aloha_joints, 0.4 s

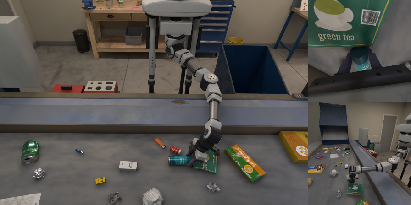R joints -37 81 90 49 75 79 78, 905 54 856, 1 -38 -93, 100 3 0, 43. Torso joints 679. Base. Camera 1462 -135 1756, -75 0 -67, -1 100 1
[-0.642, 1.414, 1.571, 0.863, 1.310, 1.379, 1.368, 0.40, 0.679, 0.000, 0.000, 0.000]

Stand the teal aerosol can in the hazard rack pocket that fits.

[-0.659, 1.455, 1.556, 0.900, 1.295, 1.412, 1.338, 0.31, 0.679, 0.000, 0.000, 0.000]
